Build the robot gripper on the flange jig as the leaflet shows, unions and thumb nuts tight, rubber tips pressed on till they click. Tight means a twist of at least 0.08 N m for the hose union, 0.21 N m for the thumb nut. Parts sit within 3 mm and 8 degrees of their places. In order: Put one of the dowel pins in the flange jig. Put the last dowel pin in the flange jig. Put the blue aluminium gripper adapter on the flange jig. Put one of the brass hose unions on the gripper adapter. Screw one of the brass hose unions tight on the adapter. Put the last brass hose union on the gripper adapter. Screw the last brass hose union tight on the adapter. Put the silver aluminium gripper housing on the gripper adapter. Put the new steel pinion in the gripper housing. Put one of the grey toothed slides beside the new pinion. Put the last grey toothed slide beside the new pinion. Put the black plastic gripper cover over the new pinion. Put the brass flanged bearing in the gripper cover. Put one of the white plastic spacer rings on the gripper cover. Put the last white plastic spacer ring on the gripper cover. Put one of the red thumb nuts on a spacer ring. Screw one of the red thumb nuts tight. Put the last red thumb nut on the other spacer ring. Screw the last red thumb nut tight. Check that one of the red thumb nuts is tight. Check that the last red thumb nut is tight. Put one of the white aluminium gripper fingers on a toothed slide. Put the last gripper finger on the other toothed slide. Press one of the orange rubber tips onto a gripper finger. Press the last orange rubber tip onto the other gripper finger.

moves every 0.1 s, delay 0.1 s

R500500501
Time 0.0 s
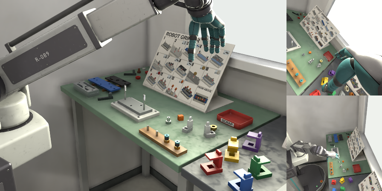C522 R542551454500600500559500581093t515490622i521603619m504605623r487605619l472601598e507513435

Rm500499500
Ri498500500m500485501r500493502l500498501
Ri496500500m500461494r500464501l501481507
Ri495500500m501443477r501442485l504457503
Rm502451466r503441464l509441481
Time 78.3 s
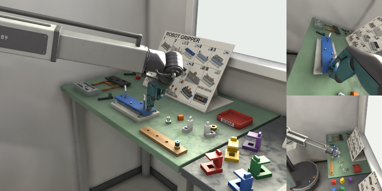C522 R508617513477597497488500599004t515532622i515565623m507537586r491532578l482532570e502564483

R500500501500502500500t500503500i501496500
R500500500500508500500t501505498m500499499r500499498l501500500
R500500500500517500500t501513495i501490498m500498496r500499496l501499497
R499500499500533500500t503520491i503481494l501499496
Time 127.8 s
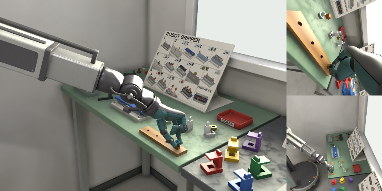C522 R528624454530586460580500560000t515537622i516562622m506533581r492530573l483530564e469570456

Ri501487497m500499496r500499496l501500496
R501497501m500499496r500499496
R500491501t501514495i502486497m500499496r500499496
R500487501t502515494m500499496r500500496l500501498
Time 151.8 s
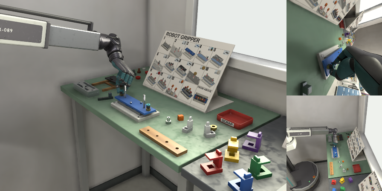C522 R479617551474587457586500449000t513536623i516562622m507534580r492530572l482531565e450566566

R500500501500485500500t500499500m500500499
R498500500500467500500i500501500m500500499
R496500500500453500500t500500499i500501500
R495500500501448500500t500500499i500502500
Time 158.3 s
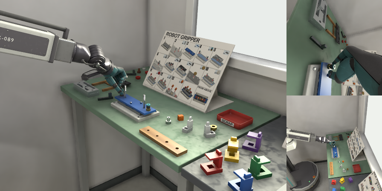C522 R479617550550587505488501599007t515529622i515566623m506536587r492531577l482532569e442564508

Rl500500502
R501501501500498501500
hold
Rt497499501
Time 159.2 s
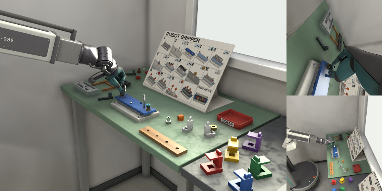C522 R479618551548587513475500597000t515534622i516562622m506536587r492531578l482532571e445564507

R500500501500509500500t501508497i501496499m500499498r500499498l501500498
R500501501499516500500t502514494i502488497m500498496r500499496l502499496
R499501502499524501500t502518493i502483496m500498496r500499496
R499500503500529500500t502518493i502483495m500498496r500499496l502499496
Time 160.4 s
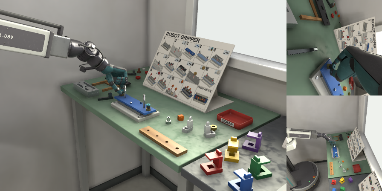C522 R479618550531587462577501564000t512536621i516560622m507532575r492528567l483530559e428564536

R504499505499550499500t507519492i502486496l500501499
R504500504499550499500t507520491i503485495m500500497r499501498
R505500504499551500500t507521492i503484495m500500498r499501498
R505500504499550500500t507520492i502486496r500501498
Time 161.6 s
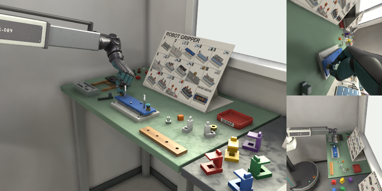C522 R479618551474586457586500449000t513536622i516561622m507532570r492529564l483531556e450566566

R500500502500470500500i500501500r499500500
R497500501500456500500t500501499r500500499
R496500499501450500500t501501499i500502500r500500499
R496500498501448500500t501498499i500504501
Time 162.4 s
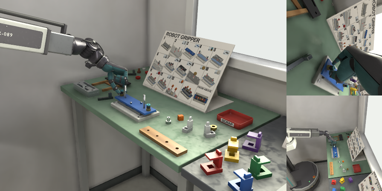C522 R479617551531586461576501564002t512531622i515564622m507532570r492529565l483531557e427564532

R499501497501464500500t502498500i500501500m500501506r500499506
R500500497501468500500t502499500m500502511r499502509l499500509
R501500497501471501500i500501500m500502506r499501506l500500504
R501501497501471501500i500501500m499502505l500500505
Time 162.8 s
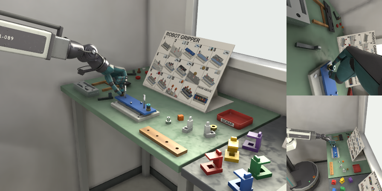C522 R479618551547586481536501593005t514529622i516565622m507534580r492529572l482531564e431564518

R501501497501467501500m499501503r500501503l500500504
R502501497501463501500m500501503
R502499499502464500500m500501503r500501502l500501502
R502499500502478500500m500501503r500501502l500501502
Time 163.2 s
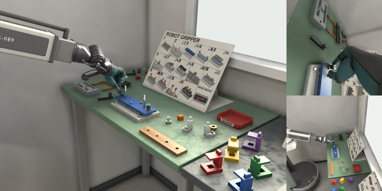C522 R479618550550587505487501599006t515530621i516565622m506535584r492530576l482531568e442564508

R502500500501491501500l500501502
Rt498499501l500501502
Rt498498501
hold
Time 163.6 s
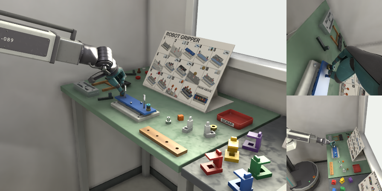C522 R479618551548587513474500597004t516532621i516565622m506536586r492531578l482532570e445564507

Rt499500501i500503501
R500500500t499503500i499500500
R500500499500501500500t499504500i500496499
Rt500505500i501492499
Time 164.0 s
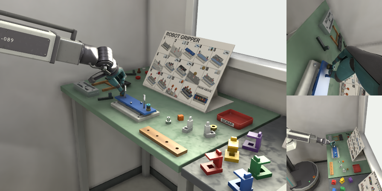C522 R479617550548587513475500597002t515534622i515565622m506536586r492531578l482532570e444564507

R501500500500502500500t500502499i500499500r500500499
R501500501500509500500t501509496i501494499m500499497r500499497l501500498
R500501502500517500500t502516493i502486496m500498496r500499496l501499496
R499501503500524500500t502512495i502487497m500498496r500499496l502499496
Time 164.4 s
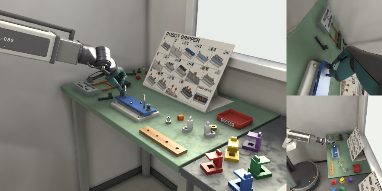C522 R479618550549587506487500599000t515538621i516561622m506535584r492531576l482532568e441564509

R499501503499529500500t502513494i502487496m500498496r500499496l502499496
R499500503499531500500t503517493i503484495m500498496r500499496l501500496
R499500504500530500500t503516493m501499496r500499496l501499496
R500500504500529500500t504518493i503482495m501499496r500499496l501499496
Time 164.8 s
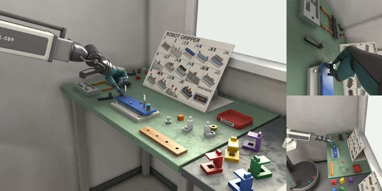C522 R479618550547587485530501595000t514538621i517560622m506533579r492529572l483531562e432564517

R500500504500529499500t504518492m500499496r500499496l501500496
R501501505499532499500m500499496r500499496
R502501504499538500500t504516493i501488496m500499496r500499496
R503500504499545499500t505513495i500493498m500500496r500500496l500500498
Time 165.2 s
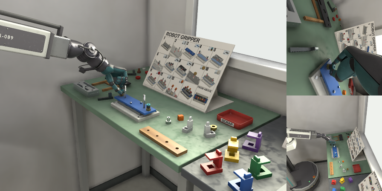C522 R479618550531587462577501564000t513536621i516559622m507532573r492528567l484531558e428564530

R503500504499548499500t506510497i500496499
R504500504499549499500t505509497i500498499m500501498r500500497
R504500504498550500500t505508497m500500498
R505500503498551500500t505509497r500501498
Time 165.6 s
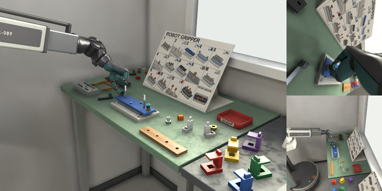C522 R479618551503587451600500506000t513535621i516560622m507532571r492528565l484530556e435565553

R505501502499551500500t505511496m500500499
R505501501499545501500t505512496i500495499
R504500502499526501500t506513496r499500498
R503500502499509501500
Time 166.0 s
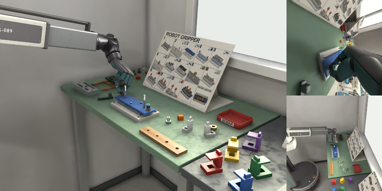C522 R479618551475587457586500449000t513535622i516560622m507532570r492529564l483531556e450566566

hold
Rt506511496
R502500502499499500500t504507497i500497499r500500499l500500501
R501500502499496500500t501502500i500499500r500500499l500500501
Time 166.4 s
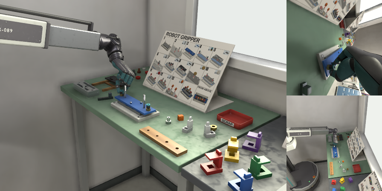C522 R479618551474586457586500449000t513535622i516560622m507532570r492529564l483530556e451566566

R501500502500488500500t500499500i500501500r500501500l501500500
R499500501501471500500r499500500l501500500
R497500500500455500500i500501500r500500499
R495500499500449500500t501500499i500502500r500500499
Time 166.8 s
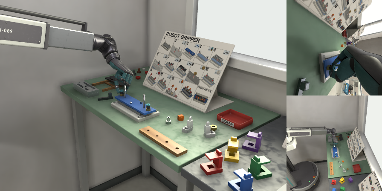C522 R480618551493586450599500486000t513532622i516561622m507532570r492529564l483530556e440566559

R496500499501448500500t500498499i499504500
R496500498501447500500t501496500i499504501m500501507r500500503l500500505
R496500498501450500500t501497500m500501506r499501506
R497501497501456500500m499502511l499501510
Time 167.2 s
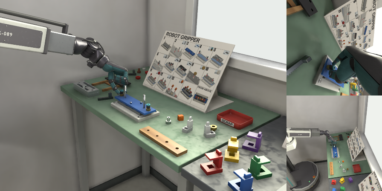C522 R479618551528586458582501558005t514529622i515565623m507533575r492529568l483530559e428564537

R498501496501460500500t501500500m499502506l500501506
R500500496501464500500m500503505r500501503
R501500497501468500500m500501503r500501503l500501502
R501500497501471501500m500501505r500501503l500501502
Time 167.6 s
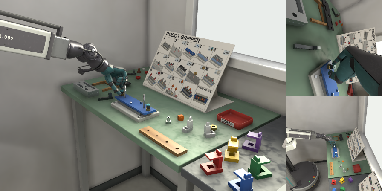C522 R479618551546586479540501591006t515529622i515566623m506536582r492531573l482531565e430564520

R501500497501471501500r500501503l500501502
R501501497501468501500m500501503r500501503l500501502
R501501498501465501500r500500503l500501505
R502500499502464500500
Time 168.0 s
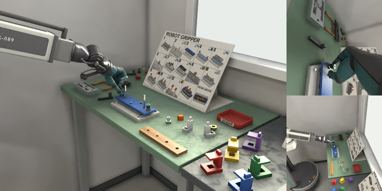C522 R479618550550587501495502600007t515529622i515566623m506536586r491532577l482532568e438564510

R502499500502476500500
hold
hold
Rt497499501
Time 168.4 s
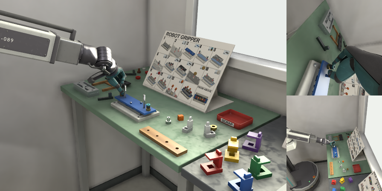C522 R479617550549587513475500597005t517531622i515565623m506536587r491531579l482533571e444564507

Rt497500501i500498500
Rt498503500i501495499
R501501501500500501500t498504500
R501501501t499504500i500498500
R501501501500502500500t500501500i499504501
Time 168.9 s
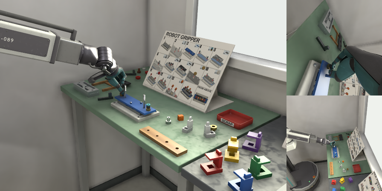C522 R479618551548587513475500597000t515535622i516562622m506537587r491531579l482533571e445564507

R500501501500508500500t501507497i501496499m500499498r500499497l501499498
R500501502500515500500t501510495i501492498m500498496r500499496l501499496
R500501502499523500500t502512495i502489497m500498496r500499496l502499496
R499500503499529500500t502513495i502489497m500498496r500499496l502500496
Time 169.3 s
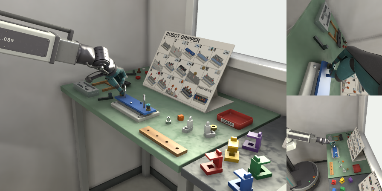C522 R480618550549587502496500600000t515537620i516561622m506535583r492530575l483531567e439564510

R499500503500531500500t503515494i502486496m500498496r500499496l502500496
R499500504500530500500t503517492i502484495m500499496r500499496l501499496
R499500504500529500500m500499496r500499496l500499496
R499500504500529499500t504518492m500499496r500499496l500499496
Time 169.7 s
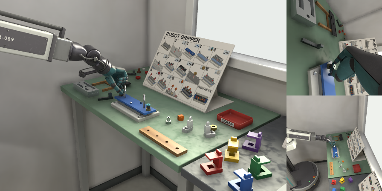C522 R479618550543587478544500590000t513537620i516560622m506533578r492529570l483530561e431564519

R500500505499531499500m500499496r500499496
R501499505499538499500t506519492m501499496r500499496l501500498
R502499505499544499500m501499496r500500496l500501498
R503499505499548499500
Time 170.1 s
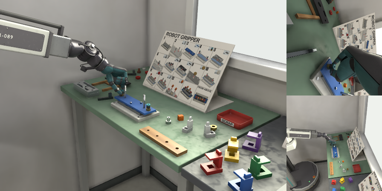C522 R479618550528587460581501558000t513537621i516559621m507532573r492528567l484530558e428564535

R504499505499549500500m500500497r500500497
R504499505499551500500
R505499504498551500500
R505499504498550500500
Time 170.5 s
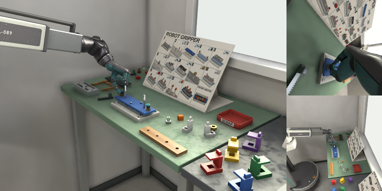C522 R479618550494587451599501489000t513536621i516559621m507532571r492528565l483531557e439566557

R505499503498546500500t507520491i502487496m500500499r500501498
R504499503499528500500
hold
hold
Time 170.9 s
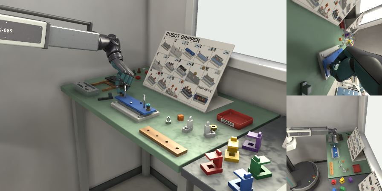C522 R479618551474587457586500449000t512537621i516560622m507532570r492529564l483531556e450566566

Rt508519492
R502499503500497501500t504509496i501493498r500500499
R502499504500491501500t499500500i500501500r500500501
R501499503500474500500t500499500r499500500
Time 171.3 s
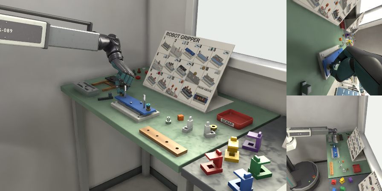C522 R479618551476586456589501454000t512535621i516561622m507532570r492529564l483531556e449566566

R499499502500458500500r500500499
R496499500500450500500t502501499i500501500r500500499
R496500499501448500500
R496500498501448500500t500503499
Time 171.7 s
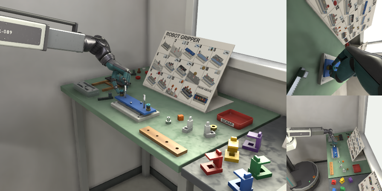C522 R479618551509586450598501520000t513533621i516561622m507532570r492529565l483531557e433565550

R496500497501448500500
R497501497502454500500i500499500
R498501497502460500500t502500500i499508501m499504516r499503513l499501513
R499500497501463500500t502500500i499507501
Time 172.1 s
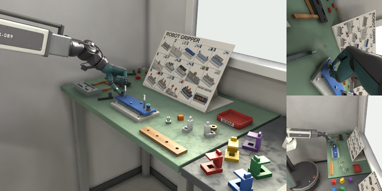C522 R479618551538587467564502577000t513534621i516563622m507532574r492529568l483531560e428564528

R500500497501467500500m499503511r499502508
R501500497502470500500t501496501i500497500r500501503
R501500497501471501500m500501502r500500501l500501502
R501501497501469501500i500498500
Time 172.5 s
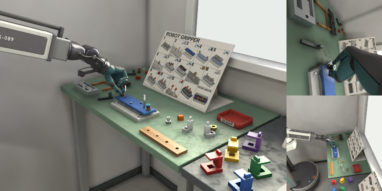C522 R479618550548587488523501597005t515531622i515566623m506536585r492532578l482532570e432564515

R502501498501464501500
R502500498502462500500
R502499499502474500500
hold
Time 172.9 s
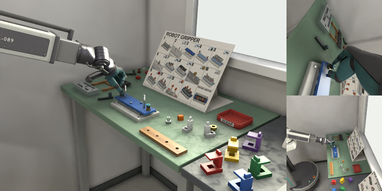C522 R479618550549586512476500597006t517530622i515566623m506536587r491531578l482533570e443564507

Rt497499500
hold
Rt497501500i500498500
Rt498505500i501495499
R502501501
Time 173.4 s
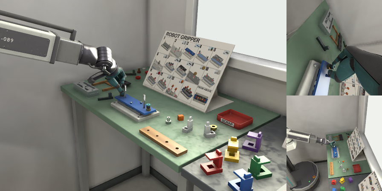C522 R479618550548587513475500597002t516533622i516563622m506536587r491531578l482533570e444564507

Rt499504500i500498500
R500501501500501500500t500503498m500500499r500500499
R500500501500507500500t501509496i501493499m500498496r500499496l501499497
R500501502500515501500t501507497l502499496
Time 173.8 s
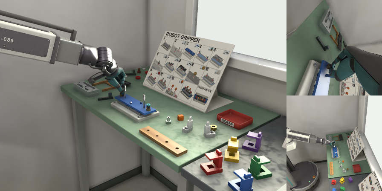C522 R479618550549587511479500598000t515536621i516562622m506536585r492531577l482532569e443564508

R499501503499523501500t501507497i501493498m500498496r500499496
R499501503499528500500t501509497i501493498m500498496r500499496l502500496
R500500503499531499500t502511496i501491498m500498496r500499496l501499496
R500500503500530499500t504513495i502489497m500499496r500499496l501499496
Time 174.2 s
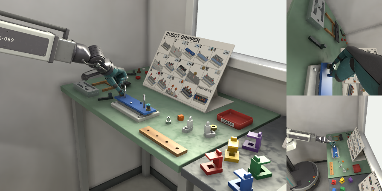C522 R479618550548587491518501598000t514537621i516560622m506533580r492530573l483531564e434564514

R500500504500529500500t504515494i502486496m500499496r500499496l501499496
R500500504500529500500t505517492i503484495m500499496r500499496l501500496
R500500504499531499500m500499496r500499496
R501500505499537499500t506521492i503482494m501499496r500499496l500500498
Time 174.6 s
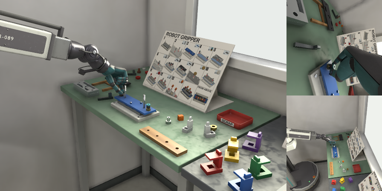C522 R479618550538587469563501578000t513537621i517559622m507532574r492528568l484530558e429564525

R502499505499544499500i502483494m501500497r500500496l500501498
R503499505499547499500t506520493i502484495m500500497
R503500505499550499500t507517493i502487496r500500497
R504500505499550500500t506514495i501492498m500501498r500500497
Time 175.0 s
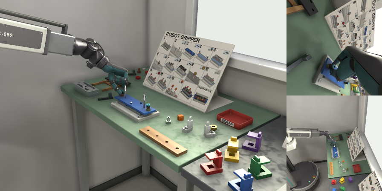C522 R479618550513587453596501528000t512537622i517556621m507532571r492528565l483531556e431565546

R505499505499551500500t507510496i500497499
R505499504498551500500t507508497i499500500
R505499504498547501500t507507498i500501500m500500502r499501500l500500503
R504499504499529501500t506506498i500501500m500500504r499501502l500500505
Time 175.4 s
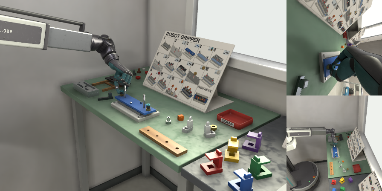C522 R479618551478587455590501457000t512535622i516560622m507533570r492529564l483531556e448566564

R503499503499511501500m500501506r500501503l500500506
Rt504509497i500497499r500501502
R501500500499501500500t503512496i501492498m500500501r500500499l501500502
Rt503517494i502487497m500499498r500500497l501500499
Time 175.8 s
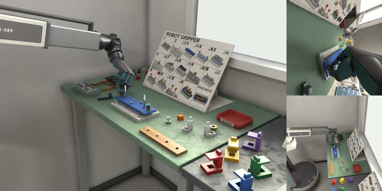C522 R480618552474586457586500448000t516535622i516561622m507533576r492530568l483531561e451566567

Rt503522490i503481494m500499496r500500496l501500498
Rt502517493i502485496m500500498r500500497
R501500500500497500500t501506498i501496499m500500501r500500501l500500501
R500499499500490500500t500499500i500501500m500501503r500500502l500500502
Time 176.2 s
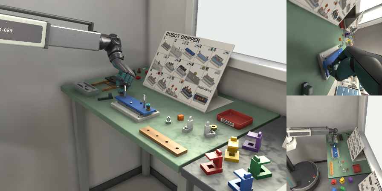C522 R480618552476586456587500452000t516535622i516561622m507533574r492529567l483531559e450566567

R499500499500474500500i500502500
R497501500500458500500t500499500
R495500500500449500500i500502500
R495500499501448500500t500498499i500504500
